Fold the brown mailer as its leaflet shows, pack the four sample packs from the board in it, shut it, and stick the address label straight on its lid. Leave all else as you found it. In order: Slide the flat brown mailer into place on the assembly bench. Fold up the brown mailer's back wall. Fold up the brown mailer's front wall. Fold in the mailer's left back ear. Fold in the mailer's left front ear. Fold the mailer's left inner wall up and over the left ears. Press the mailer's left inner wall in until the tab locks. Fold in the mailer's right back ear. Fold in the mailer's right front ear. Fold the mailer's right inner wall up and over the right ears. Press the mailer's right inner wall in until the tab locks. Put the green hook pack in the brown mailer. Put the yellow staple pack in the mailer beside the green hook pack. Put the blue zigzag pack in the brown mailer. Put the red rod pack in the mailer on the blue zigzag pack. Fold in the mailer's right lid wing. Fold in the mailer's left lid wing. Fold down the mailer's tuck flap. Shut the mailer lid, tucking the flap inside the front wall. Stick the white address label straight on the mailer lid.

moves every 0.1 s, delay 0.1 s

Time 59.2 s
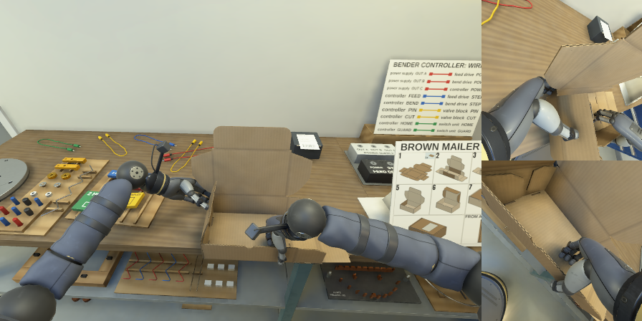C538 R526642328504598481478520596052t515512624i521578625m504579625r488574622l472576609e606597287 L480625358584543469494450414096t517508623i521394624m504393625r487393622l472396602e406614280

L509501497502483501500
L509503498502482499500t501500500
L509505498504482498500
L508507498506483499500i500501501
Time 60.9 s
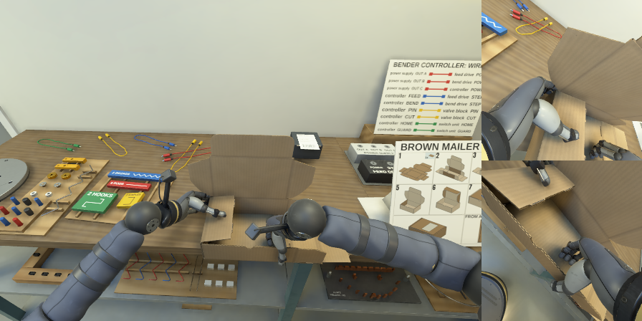C538 R526642328504598481478520596052t515512624i521578625m504579625r488574622l472576609e606597287 L484629357589544515531467411096t518510622i520403627m504394625r488393621l472396602e407625264

Li501501500
hold
Lt496499500
hold
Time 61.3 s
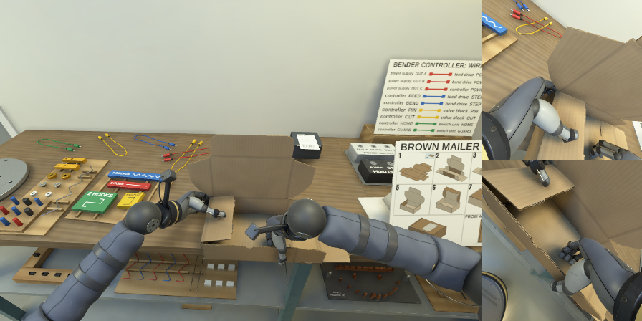C538 R526642328504598481478520596052t515512624i521578625m504579625r488574622l472576609e606597287 L484629357589544515531466411096t517509622i521402626m504394625r488393621l472396602e407625264

hold
hold
Lt496499500
hold
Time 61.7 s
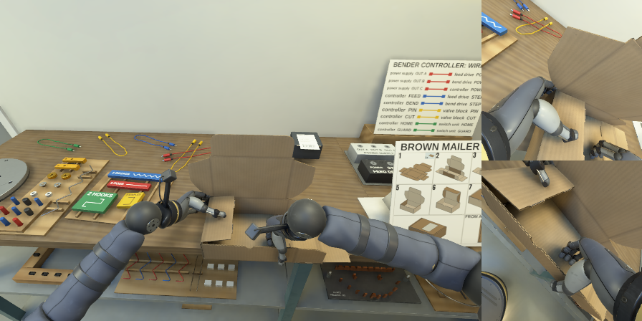C538 R526642328504598481478520596052t515512624i521578625m504579625r488574622l472576609e606597287 L484629357589544515531467411096t517509622i521402626m504394625r488393621l472396602e407625264

Lt495498500
hold
hold
Lt496499500
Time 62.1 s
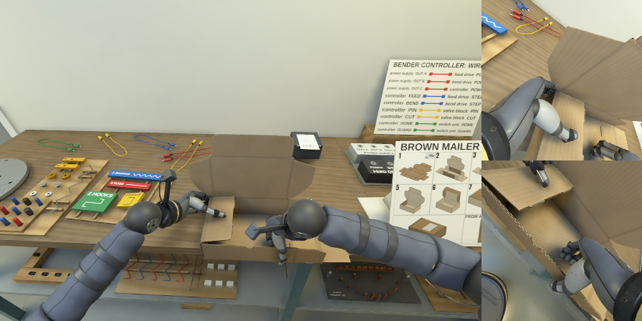C538 R526642328504598481478520596052t515512624i521578625m504579625r488574622l472576609e606597287 L484629357589544515531467411096t515509622i521402626m504394625r488393621l472396602e407625264

hold
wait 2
R499491498 Lt497499500
R493473497497500499500
R481464498501502502500t500500501i500503500m500503500r500508500l501506500 Li500502500
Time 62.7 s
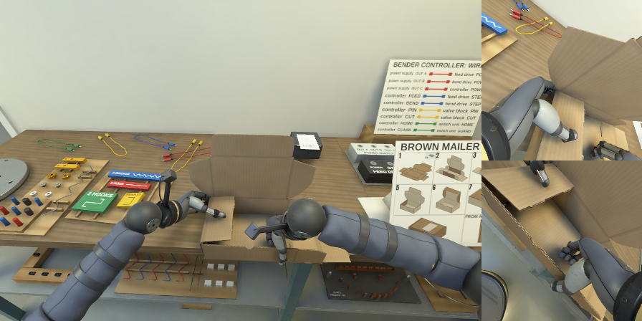C538 R525638327505598479479521595052t515512624i521579625m504579625r488574622l472576609e604595289 L484629356589544515531466411095t515509622i521403626m504394625r488393621l472396602e406625264

R471467495503504504500
R467471494503505506500
R465475495504505506500l500503500 Li500503501
R464483496504506507500l500503500
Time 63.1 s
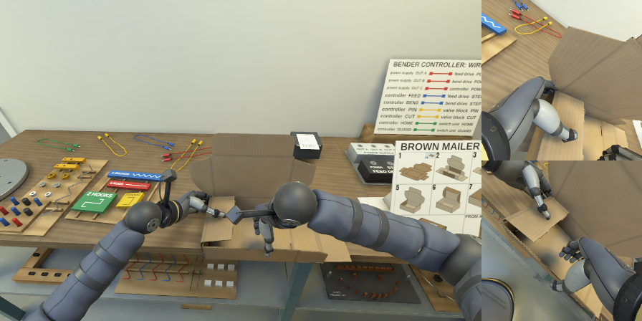C538 R510623326495599485484515598055t515512625i521581625m504582625r488582622l473582609e593595297 L485629356589544514531467411095t515509622i521404626m504394625r488393621l472396602e406625264

R464491498505506507500e471504512
R467500500506505506500t500500499e476506508 Li500501500
R474507500507504505500 L500500500500501500500i499500500
R486514500509502504500 L497500500498507500500
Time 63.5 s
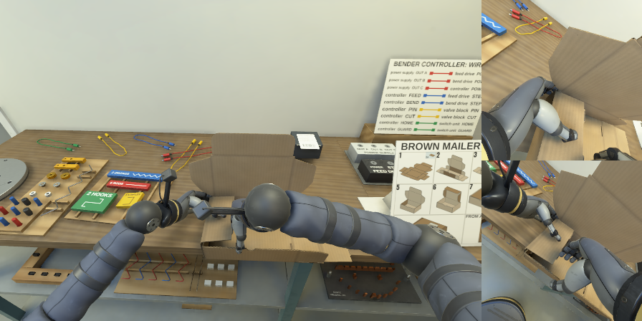C538 R497621326486599493490506599055t515512624i521582625m504582625r488582622l473585609e583597300 L485629356589544514531466411094t515509622i521405627m504394625r488393621l472396602e406625264

R496516499510500503500 L494499499495513499500t498499500i500499500
R501512500506500501500m501502501 L493498500495515499500t501502501
L492498501496515499500t502504501i500500499
Ri500502500 L492499502497516498500i499500500
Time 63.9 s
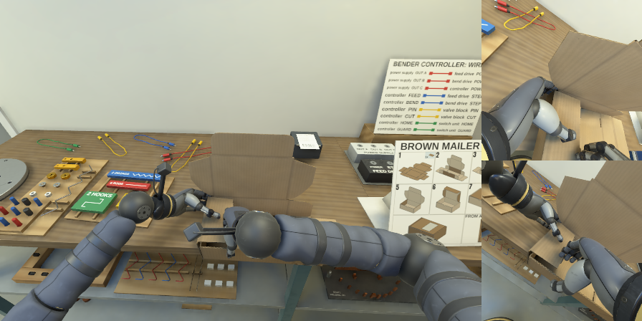C538 R494626326483598504492495600054t515512624i521580625m504581625r488582622l473585609e583601298 L482628356590543492511460409096t513511623i521403626m504394625r488393621l472396602e401618269

Ri500502500 L492500502499517498500i500501500
Ri500502500m501501500 L493501501501517499500t501500500i500501500
L494501501502516499500i500502501
Ri500502500 L494502502503515498500i500502501
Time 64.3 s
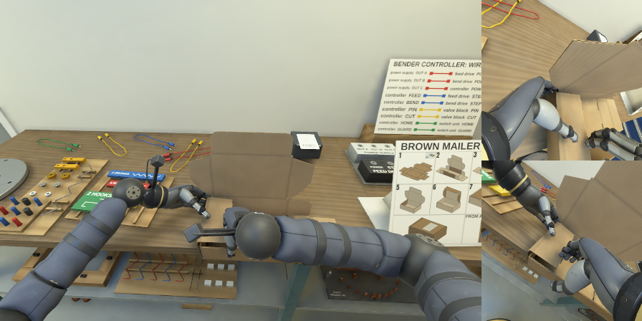C538 R494626326483598504492495600055t515512624i521581625m504582625r488582622l473585609e583601298 L479628356586541471489460409096t515512623i521402626m504394625r488393621l472396602e402615275

L494503501505515498500
L494505500509512496500
R501502500500499500500i500503500 L494507499512509494500
R501506501501499501500i500502501 L496509497513505494500i499502500
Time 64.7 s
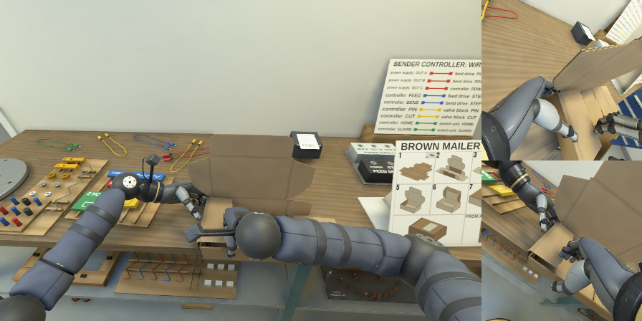C538 R494626326483598504491495599055t515512624i521582625m504582625r488582622l473585609e584601298 L476630355582541459469471410096t515512623i521402626m504394625r488393621l472396602e405616277

R502511504501498502500i500502501 L497510497513501494500i499501500
R503513512500497502500 L502508496511494495500
R503515518499496503500 L506505495507489497500i499501500
R500519515493495504500m499500500 L505502496504491499500
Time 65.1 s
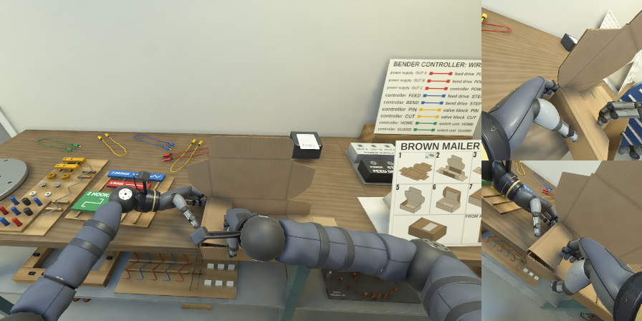C538 R495630330480598504488493599056t515511624i521582626m505582625r488582622l473585609e588602295 L476633354586541469470490405096t515512623i521401626m504394625r488393621l472396602e405622269

R496521508488494504500 L503500498501495500500i499502500
R491520504487494504500t500504501e498500500 Li500503501
R487517502488495504500 L502501500500499500500i500505501
R486510500493497502500t500505501 Lt501500500
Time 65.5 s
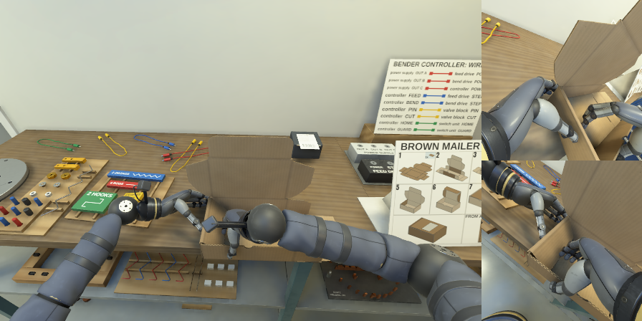C538 R492638332474596486480508598059t515509624i521583626m504582625r488582622l473585609e587603295 L477634354588541476477493403096t514512623i520400626m504394625r488393621l472396602e405623266

R485504499i501500499 Li501504501
R485500500t501506500i501499499 L502500499500498500500i501504501
R485497501 L504500498500497500500i501504501
R485495501t501505500 L506501497499497499500t503496502i500504501
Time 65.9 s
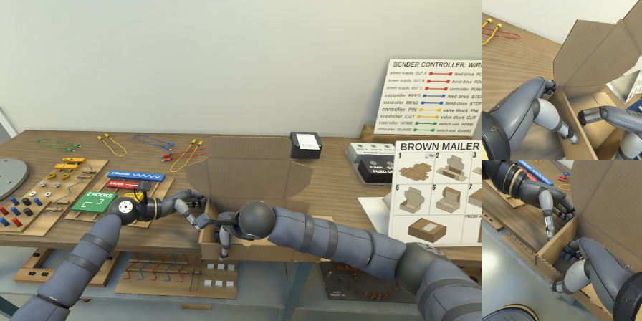C538 R486640331474595483479512597056t515511625i518581625m504582625r488582622l473585609e582604296 L476633354588541478479493402096t511516621i521403626m504394625r488393621l472396602e404623266

R484494502 L508502497499496499500t506494502i500504501
R488495502t501505500i505503501 Lt508492503
Ri506504501 Lt510490504i500502500
Ri506505501 Lt511490504i500501500
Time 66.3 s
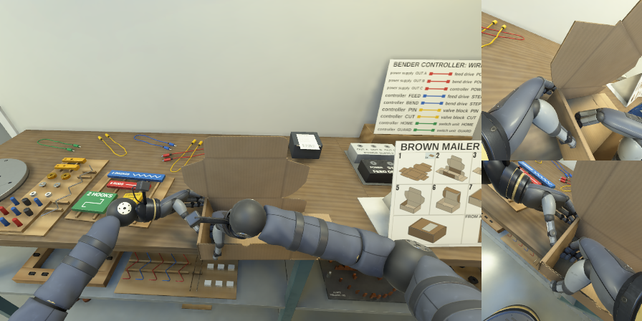C538 R483639332474595483479512597054t515512624i519580625m504582625r488582622l473585609e579604297 L477633354589541479481492402096t511516621i521403626m504394625r488393621l472396602e404623265

Lt511491503
Rt501504500i504504501 L505501498t510490503i500504501
Lt510490503
R496498500 L505501499500498500500t510490504i499505501
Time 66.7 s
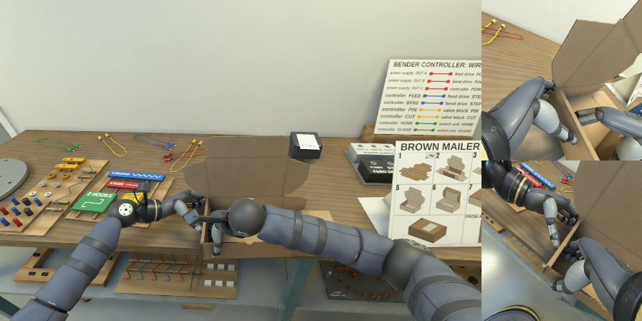C538 R483639332474595483479512597054t515512624i520580626m504582625r488582622l473585609e579604298 L477634354589541480481493402096t513514622i522401626m504394625r488393621l472396602e404623265

Rt501503500i505505500 Lt510490504i499505501
Lt510489504
Ri505506500 L505501498t510488504i499505501
R491498499499500501500 L502501498499499500500t510488504
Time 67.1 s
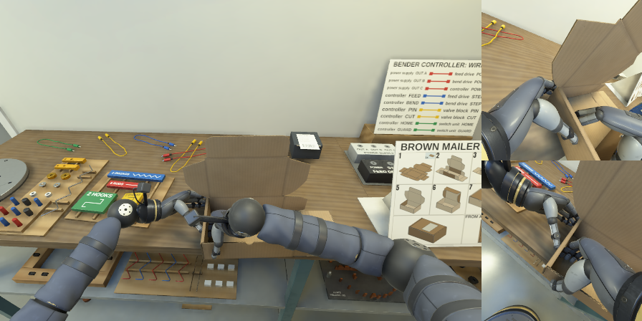C538 R483639332474595483479512597054t515512624i521580625m504582625r488582622l473585609e579604298 L477633354589541480481493402096t514514622i521402626m504394625r488393621l472396602e404623264

R486498497499501501500i504506500 L499501497499501500500i498505501
R484498497500501501500i504507500 L497502497500501500500t511488504
R484499496500501501500 L497502496500501499500
R484498496500502501500 L497502496499502500500t511487504i499506501
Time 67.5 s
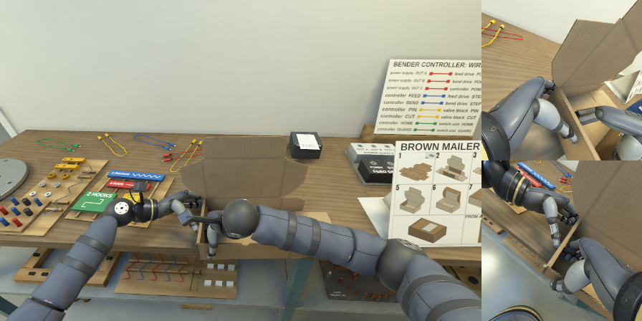C538 R479639331473595483483512598054t515513624i521581625m504582625r488582622l473585609e574605298 L474633353588541477478494403096t514513622i521401626m504394625r488393621l472396602e403623264

R485498496500501502500t501502500 L498501496499502500500
R489498498500500502500i504507500 L501501497
Ri505507500 Li499507502
Ri505508500 Lt511487503i499508502
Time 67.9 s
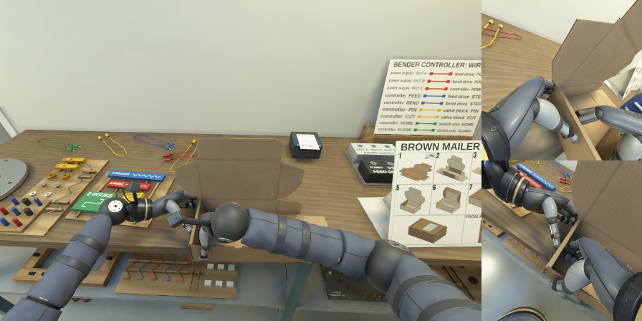C538 R476639330472595484487513598054t515513625i521581625m504582625r488582622l473585609e571606298 L471633352587541474474494404096t515513623i520401626m504394625r488393621l472396602e403622265

Rt500501499
Rt500497500i505512500m500503500r500504500l500503500 Lt511486503i500508501
R494499499500500501500t500487500i506522499m500511500r500512500l500507499 L507501498499500500500i500507501
Rt500478499i507532496m500517500r500516500l500512497 L506501498
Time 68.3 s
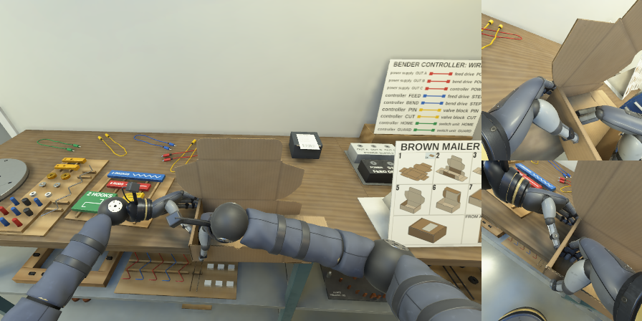C538 R476639330472595484487513598056t515511624i521581625m504584625r488585622l473587609e571606298 L471634352587541473474494404096t515513622i521401626m504394625r488393621l472396602e403622265

R499499498501494501500t500483500i507533495r500513500e505496502 L501501498499497500500t511486504
R503499498502489501500t500492500i508529493r500507499l500506498 L497502499499494500500i499509502e492500491
R504499498502491502500i508518493l500504498 L498502500i499510502
R502499497i507510496 L500501502499499500500t506487503
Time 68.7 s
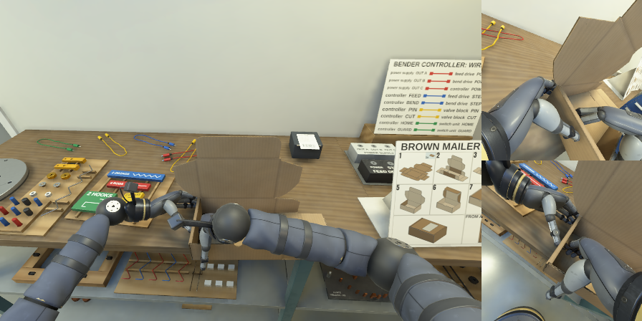C538 R477639329473595484480511597096t515492624i522611622m504600625r487600621l473598606e574604299 L469633353588541476477493403096t521511624i521399625m504394625r488393621l472396602e401621264

R502500497502498500500i507504498r500501500 L500501506499503500500t503488503i499509502
R502501497503498499500t499501500i505500500 L498501508499504500500t501491502i499508502
R502501496502498499500i504496502 L493501505500496501500t499494501i499506501
R501501496502498498500i501493503 L488499500500486502500t498497500i499503500
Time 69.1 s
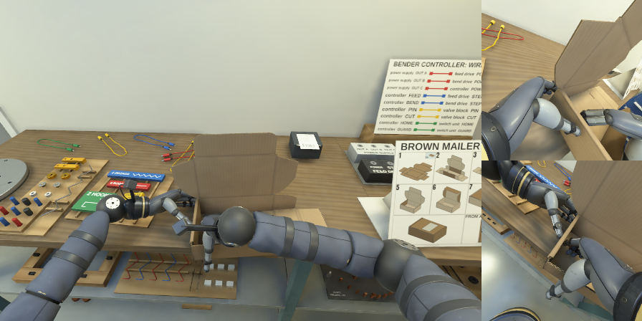C538 R478640327474596486479509597096t515493624i526614621m504600625r487601621l473599605e575605297 L467634355588541475476493403087t522503626i520407627m504394625r488393621l472396602e401620266

R500502495503499497500i500491504 L487497494501483504500t497501500i499500500
R500502495503499497500i499491503 L488494489503485507500t496506499i501491499
R500504496502499497500i496493502 L492491479505491510500t495509498i501487498
R501505497i495495501 L497487471506496512500t496507498i501489497
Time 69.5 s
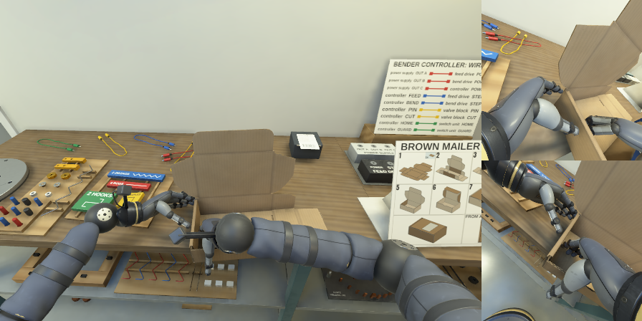C538 R479641326479597489478506597093t515493624i525602625m504600625r487601621l473599605e575605298 L462632351586551495497496400095t517507625i520400626m504394625r488393621l472396602e392619254

R501504498501500499500 L501486479504499514500t498505498
R501505498 L504486491502501516500
R501504499 L506486499501501517500
L507488500500501518500
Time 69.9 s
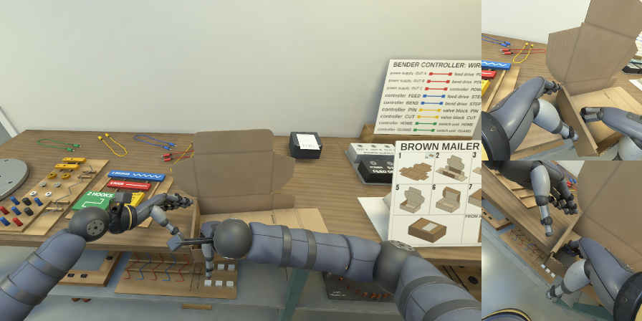C538 R479642326479597491478505597093t515493624i521601625m504601625r487601621l473599605e574606298 L463627345574567499498501400096t515512623i521397625m504394625r488393621l472396602e386613255

L509490500501502518500
Rm500499501 L511492499502503517500
L512493499502504517500
Rm500498501 L514494499503505517500
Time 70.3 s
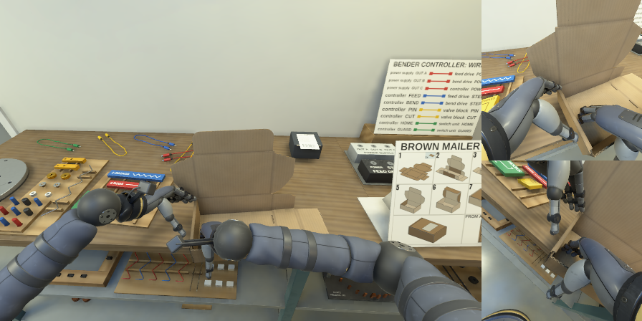C538 R479642326480597491478504597093t515493624i521601625m504601625r487601621l473599605e574606298 L466623345553585499495502400096t515512623i521397625m504394625r488393621l472396602e389610265

R501504500499500500500 L514496500503505516500
L513496499502505515500
Rm499498501 L508497500501503510500
hold
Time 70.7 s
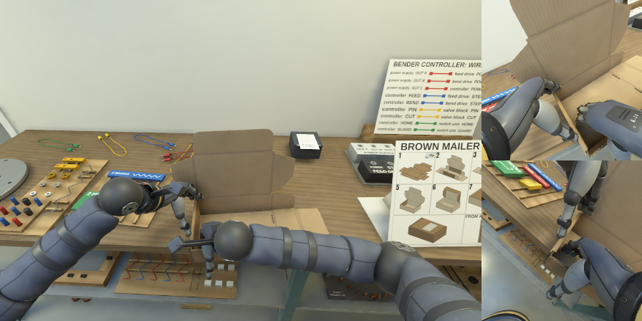C538 R479642326479597492477504597093t515493624i521601625m505601625r487601621l473599605e574606298 L471622344531595499487504401096t515512623i521397625m504394625r488393621l472396602e394609274

hold
hold
Rm499498501
L500500500
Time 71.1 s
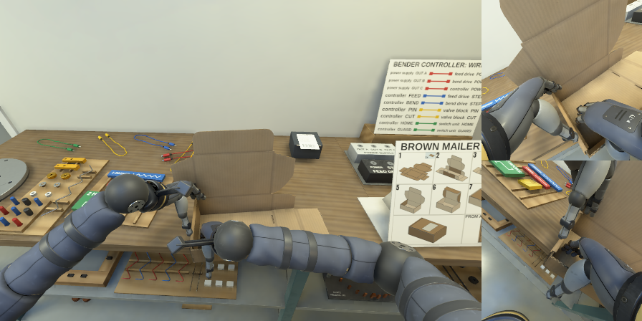C538 R479642326479597492477503597092t515493624i521601625m504601625r487601621l473599605e575606298 L471622344531595499487504401096t515512623i521397625m504394625r488393621l472396602e394609274

hold
L499500499
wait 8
Rm498497500
hold
hold
hold
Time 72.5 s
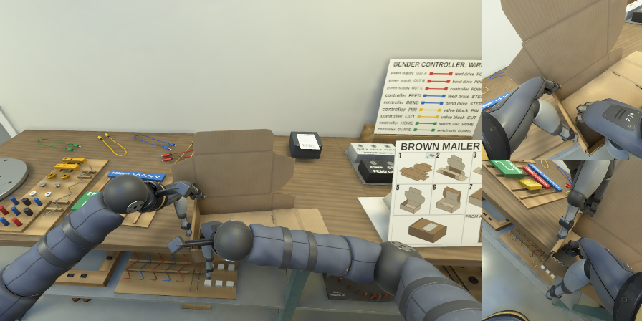C538 R479642326479597492477503597092t515493624i521601625m504601625r487601621l473599605e575606298 L471622344531595499487504401096t515512623i521396625m504394625r488393621l472396602e394609274

hold
Rm499497501
hold
hold
hold
Rm499497501
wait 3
R501503499m499497501
R501501499 L501501499500496502500
R501498500 L501503498501492503500
R502498500498497502500 L502507498501492503500
R503499500498494504500 L502510498500493503500
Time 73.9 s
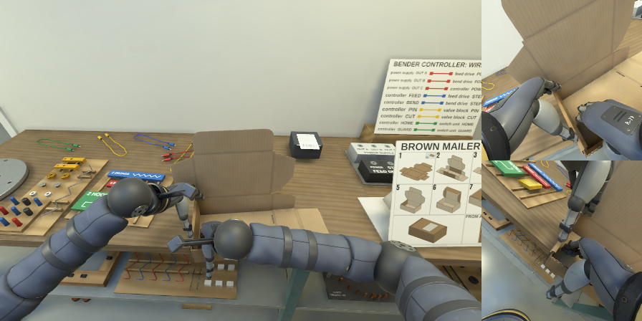C538 R479641325479597490475505597091t515493624i521601625m503598626r487601621l473599605e576605297 L471623343528596503495504400096t515512623i521396625m504394625r488393621l472396602e396610274

R504499501498493505500m501502500 L501510498500496502500
R503499501498493506500m501502499 L501511499
R500500500499495504500 L500514499
R497501500 L500518499
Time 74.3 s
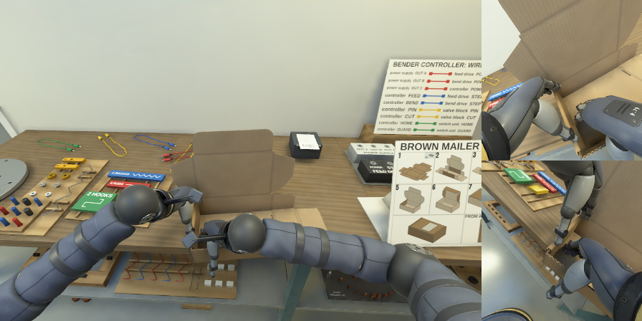C538 R479641326473595485466505594092t515493624i521601625m504600625r487601621l473599605e580605297 L471625344526596504499505400096t517513622i521396625m505394625r488393621l472396602e396611274

R495502501 L500523499
R494502502 L500526498t498498500m498499500
R496501502 L500526498t497497501m498498501
Lt495495502m497498501
